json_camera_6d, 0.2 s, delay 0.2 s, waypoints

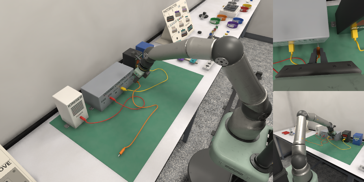R -2 -64 1056, -33 52 79, 57 -56 60, 11. Base. Camera 1525, 0 -74 -68
{"arm": {"position": [-0.002, -0.064, 1.056], "rotation": [-0.753, -0.649, 0.107, 0.568, -0.559, 0.605], "gripper": 0.011}, "base": [0.000, 0.000, 0.000]}

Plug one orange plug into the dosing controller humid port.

{"arm": {"position": [-0.007, -0.067, 1.059], "rotation": [-0.753, -0.650, 0.106, 0.568, -0.559, 0.604], "gripper": 0.000}, "base": [0.000, -0.001, 0.000]}
